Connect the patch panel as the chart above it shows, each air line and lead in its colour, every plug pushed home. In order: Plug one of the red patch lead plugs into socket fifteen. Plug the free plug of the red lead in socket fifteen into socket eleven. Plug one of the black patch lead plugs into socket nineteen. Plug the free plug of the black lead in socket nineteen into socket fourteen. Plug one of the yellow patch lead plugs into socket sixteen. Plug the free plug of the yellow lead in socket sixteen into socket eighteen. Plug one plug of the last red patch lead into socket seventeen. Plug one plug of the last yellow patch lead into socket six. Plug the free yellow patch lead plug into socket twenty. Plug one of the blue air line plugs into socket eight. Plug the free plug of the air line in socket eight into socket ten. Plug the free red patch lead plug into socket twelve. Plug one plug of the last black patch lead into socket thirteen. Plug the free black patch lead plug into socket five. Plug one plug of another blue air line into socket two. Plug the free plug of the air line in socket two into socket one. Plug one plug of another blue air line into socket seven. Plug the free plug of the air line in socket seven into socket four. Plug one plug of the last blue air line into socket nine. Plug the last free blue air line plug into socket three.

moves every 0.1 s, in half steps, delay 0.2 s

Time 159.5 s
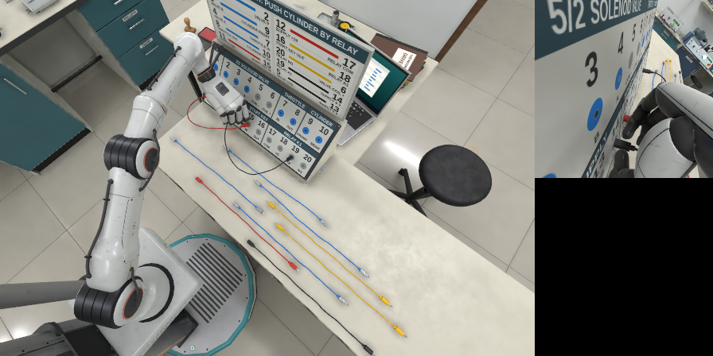C569 R455710390497600491577496436008t524545654i525587657m509561602r486558589l469556580e408635313

Rr500500503l501500502
Rr500499502l501500502
R500496496r500499502l501499502
R500480496m500500501
R498460494
R492444486501500502500
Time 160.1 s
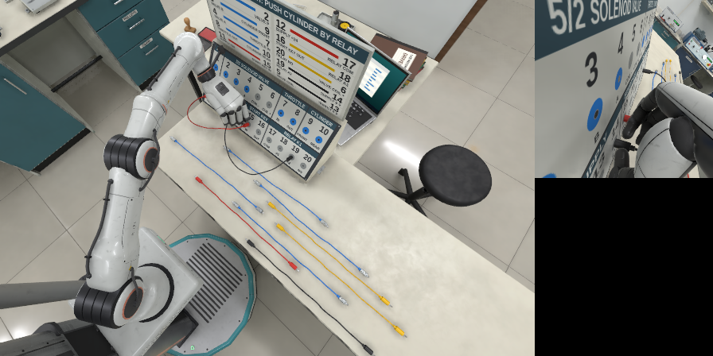C569 R455709390497600490577496436007t524546654i525588657m509562605r486558593l470556584e408634312

R489438476
R495442464502496506500
R503456452504492509500
R514464441507492512500
R518466435508490514500
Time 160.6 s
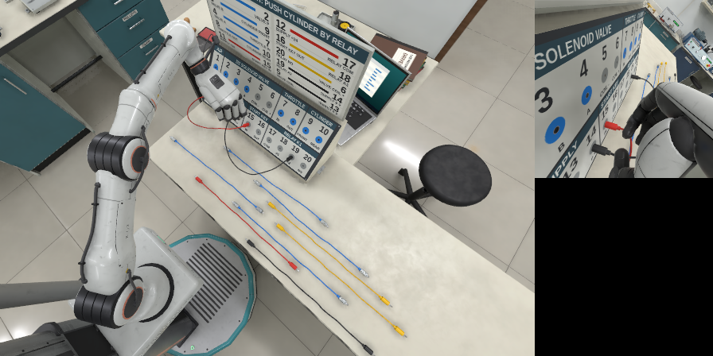C569 R454695385495600492578499438007t524546654i525588657m509562605r486557593l470556584e407618304

R522466429508488516500
R521470427508488516500
R524476424508486514500
R527480425507482512500
R528484427507480512500
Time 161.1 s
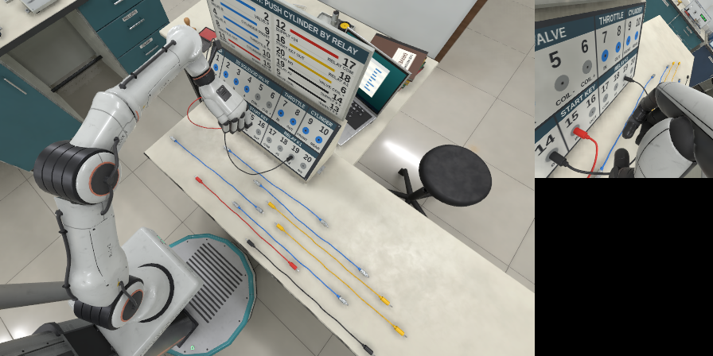C569 R457688369482598499583514446007t524546654i525588657m509562605r486557593l470556584e409599286

R530486426506478510500
R529492431505476509500
R530496433507474506500
R530500433506474504500
R527500436505476502500
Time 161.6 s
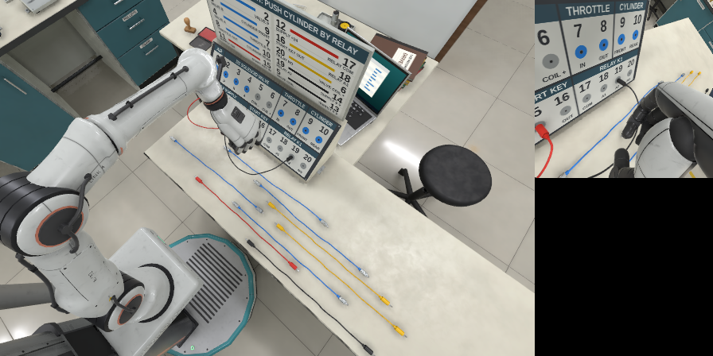C569 R464685350471596501590527465007t524546654i525588657m509562605r486557593l470556584e408587265

R526502441507474502500
R527504442506474500500
R527506442506474500500
R526508445506476500500
R526510445506476500500
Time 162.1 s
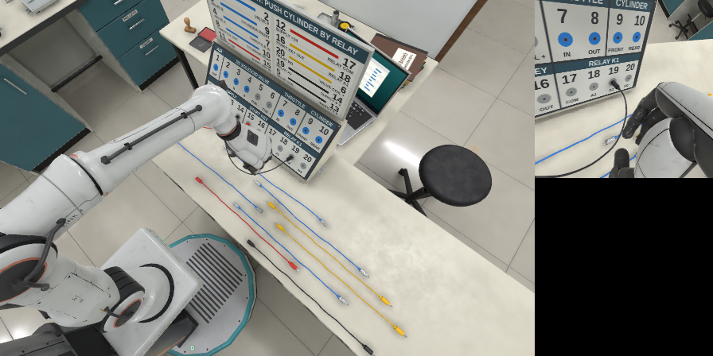C569 R472686333468595499594532491007t524546654i525588657m509562605r486557593l470556584e405581250

R527512447508474499500
R527512447510476498500
R525514448510478498500
R523514453510480498500
R522514457511480500500
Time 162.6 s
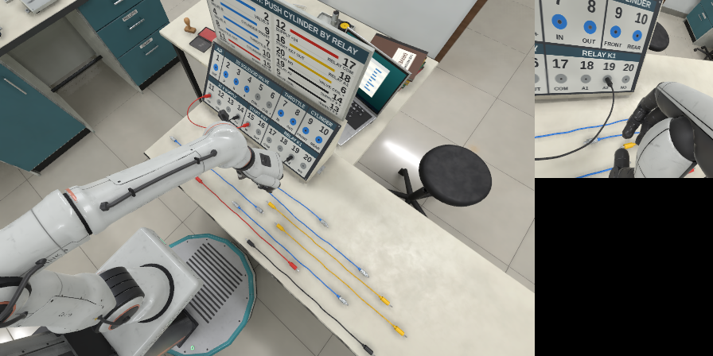C569 R480690317468595498593532520007t524546654i525588657m509562605r486557593l470556584e401579240

R520514462511482500500
R519516465510486498500
R518516468510488498500
R515514471510488498500
R513514472508488499500
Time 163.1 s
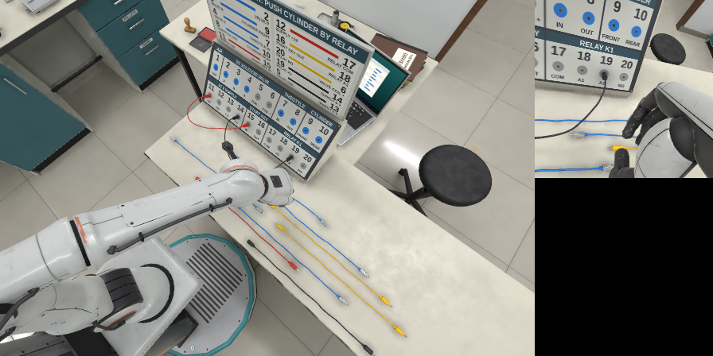C569 R485694306468595502588529539007t524546654i525588657m509562605r486557593l470556584e401579237

R513516472509488501500
R512516476511490500500
R512516476511490500500
R512516476511490500500
R510516477511492500500
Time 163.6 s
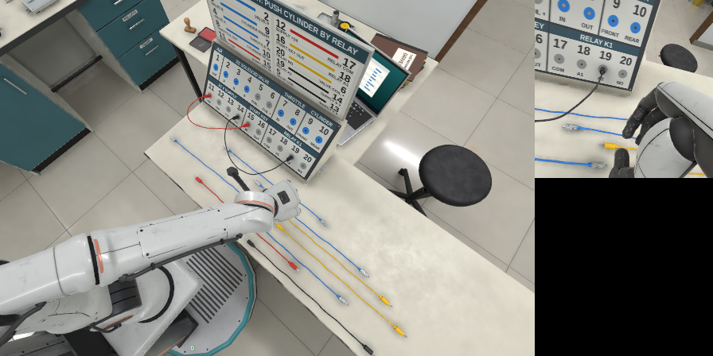C569 R489698300468594506583525550007t524546654i525588657m509562605r486557593l470556584e403579237

R508518477511492500500
R510520477511490500500
R513522478513490501500
R513522478513490501500
R512524476513490499500
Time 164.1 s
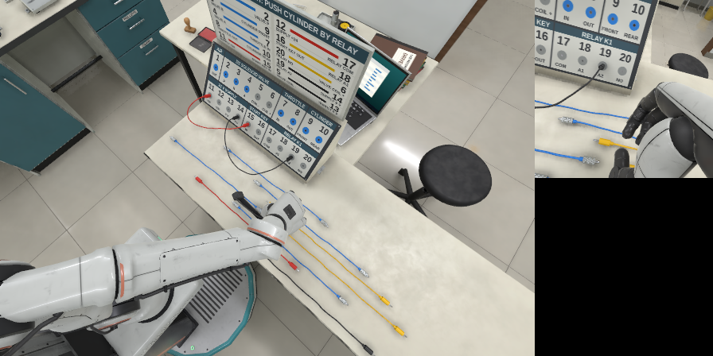C569 R492704294466593514577519561007t524546654i525588657m509562605r486557593l470556584e411580237

R511526474513490499500
R513532472515490501500
R515538471516488502500
R513550473513490501500
R509560479511492500500
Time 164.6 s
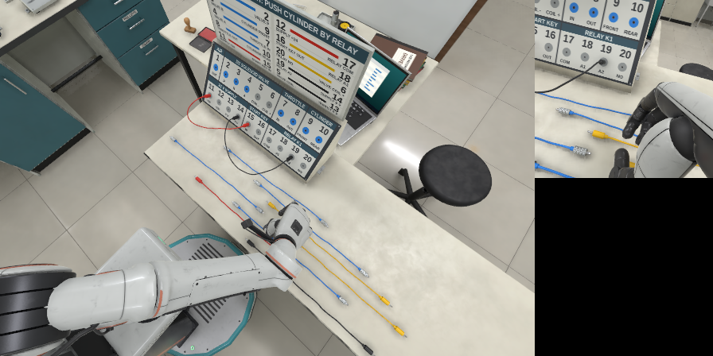C569 R496712287464591522570510571007t524546654i525588657m509562605r486557593l470556584e424584235

R504554488
R501536497
R500516500500500500500
R497504499
hold
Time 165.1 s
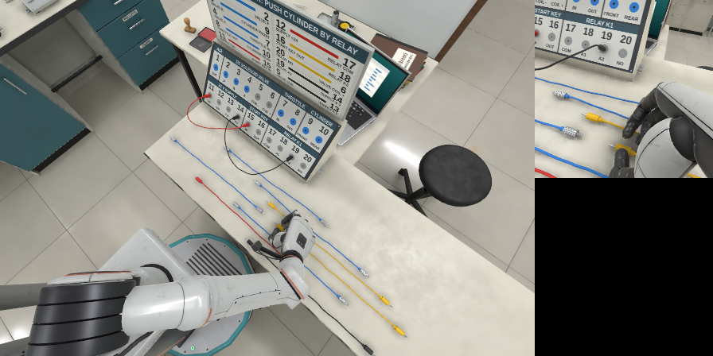C569 R497724284462589526566506575007t524546654i525588657m509562605r486557593l470556584e436590234

hold
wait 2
R498500501
R499500503
hold
R498498501
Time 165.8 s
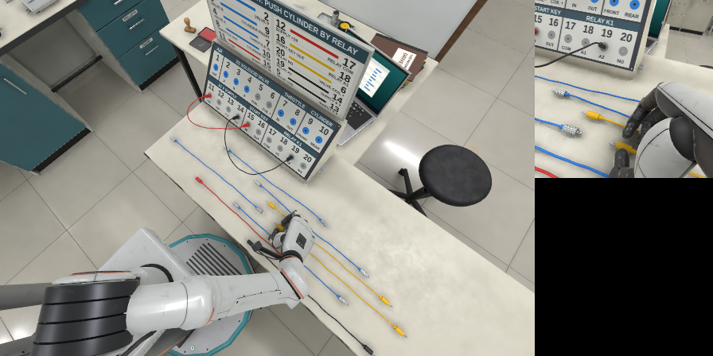C569 R497724284462589526566506575007t524546654i525588657m509562605r486557593l470556584e436590234

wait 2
R499500498
R501502497499500498500
R501504497
R499506498
R499506498502502499500
